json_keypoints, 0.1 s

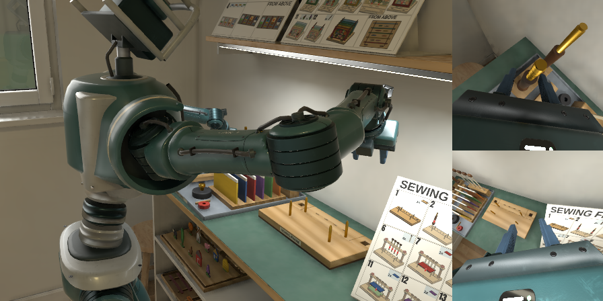R 520 -236 327, 54 46 -71, 65 -76 1, 47. L 542 590 103, 52 46 -72, 66 -75 0, 47. Base. Camera -128 -950 615, 37 88 -30, 92 -38 2
{"right": {"points": [455.5, -291.5, 411.6, 498.1, -211.2, 326.4, 541.8, -261.7, 326.8]}, "left": {"points": [479.5, 534.4, 189.9, 564.1, 564.6, 103.5, 519.8, 614.5, 103.3]}, "base": [0.0, 0.0, 0.000]}

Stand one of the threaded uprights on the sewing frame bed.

{"right": {"points": [455.6, -291.6, 411.5, 498.1, -211.3, 326.3, 541.9, -261.8, 326.7]}, "left": {"points": [479.9, 533.8, 190.0, 550.8, 579.6, 103.6, 532.9, 599.4, 103.6]}, "base": [0.0, 0.1, 0.000]}
